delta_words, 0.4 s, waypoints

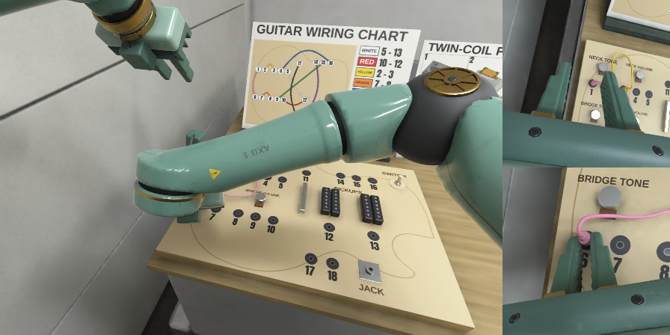R -106 368 332, -5 82 58, 100 0 10, 10. L -132 149 438, 16 77 62, 97 0 -25, 32. Base. Head -2 40. Camera 414, 0 64 77, 100 0 0

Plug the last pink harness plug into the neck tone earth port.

R down 10 tipaway 0 close 10 L right 0 B500500500
